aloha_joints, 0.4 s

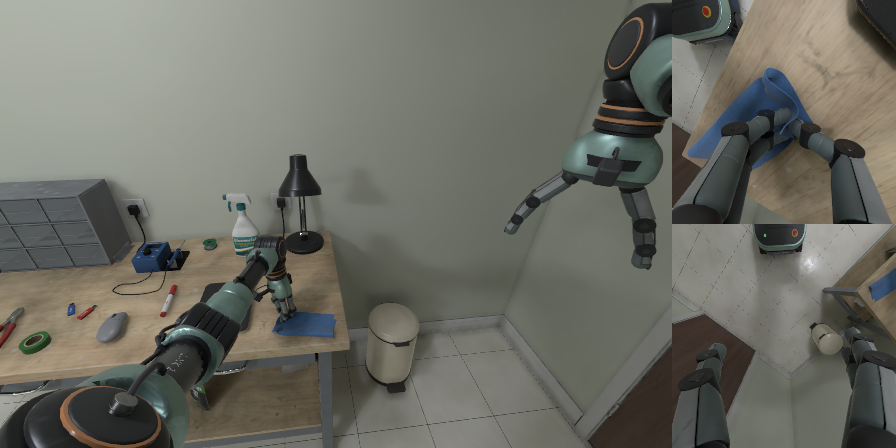R joints 114 -23 2 10 -114 -65, 604 11 1279, 0 0 -100, 0 100 0, 126, tips 0 -75 146, 12 74 147, -12 74 147. L joints 37 40 45 38 -94 -126, 516 566 822, -2 -14 -99, 17 97 -14, 0, tips 0 13 144, 12 0 145, -12 0 145. Torso joints 714. Camera 126 59 1501, 68 54 -50, 62 -78 0
[0.645, 0.693, 0.791, 0.655, -1.645, -2.207, 0.00, 0.000, 0.013, 0.144, 0.012, 0.000, 0.145, -0.012, 0.000, 0.145, 1.994, -0.398, 0.040, 0.175, -1.998, -1.131, 1.00, 0.000, -0.075, 0.146, 0.012, 0.074, 0.147, -0.012, 0.074, 0.147, 0.714]

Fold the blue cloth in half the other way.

[0.590, 0.695, 0.882, 0.679, -1.677, -2.217, 0.00, 0.000, 0.010, 0.142, 0.012, 0.002, 0.144, -0.012, 0.003, 0.144, 1.991, -0.398, 0.044, 0.174, -2.000, -1.130, 1.00, 0.000, -0.075, 0.146, 0.012, 0.074, 0.147, -0.012, 0.074, 0.147, 0.714]
